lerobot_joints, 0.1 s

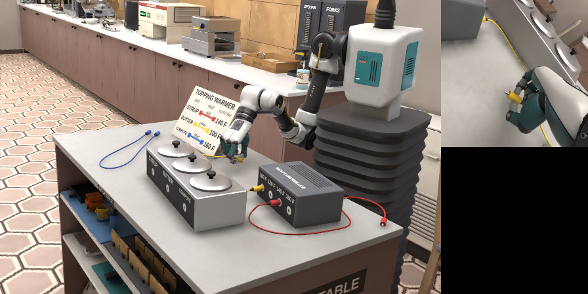R joints 8 6 124 9 -93 1, 445 -234 32, 0 3 -100, 100 8 0, 4, tips 18 33 106, 19 59 108, 6 45 64, -10 42 58, -22 41 53. Torso joints 331. Base. Camera 1627 674 600, -73 -60 -33, -65 76 5
{"j1.pos": 8.5, "j2.pos": 5.8, "j3.pos": 124.5, "j4.pos": 8.9, "j5.pos": -92.8, "j6.pos": 0.9, "grip.pos": 4, "thumb_x.pos": 17.7, "thumb_y.pos": 33.5, "thumb_z.pos": 105.9, "index_x.pos": 18.7, "index_y.pos": 59.2, "index_z.pos": 107.5, "middle_x.pos": 6.5, "middle_y.pos": 44.9, "middle_z.pos": 64.1, "ring_x.pos": -10.3, "ring_y.pos": 41.8, "ring_z.pos": 57.7, "little_x.pos": -21.7, "little_y.pos": 41.1, "little_z.pos": 52.7, "t1.pos": 330.7, "forward.pos": 0.0, "left.pos": 0.0, "turn_left.pos": 0.0}

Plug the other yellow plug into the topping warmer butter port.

{"j1.pos": 14.5, "j2.pos": 5.7, "j3.pos": 119.2, "j4.pos": 9.5, "j5.pos": -93.6, "j6.pos": 0.8, "grip.pos": 0, "thumb_x.pos": 17.7, "thumb_y.pos": 35.4, "thumb_z.pos": 104.8, "index_x.pos": 18.9, "index_y.pos": 56.0, "index_z.pos": 106.0, "middle_x.pos": 6.5, "middle_y.pos": 44.9, "middle_z.pos": 64.0, "ring_x.pos": -10.5, "ring_y.pos": 42.0, "ring_z.pos": 57.5, "little_x.pos": -21.0, "little_y.pos": 40.3, "little_z.pos": 53.4, "t1.pos": 330.7, "forward.pos": -0.1, "left.pos": 0.0, "turn_left.pos": 0.0}
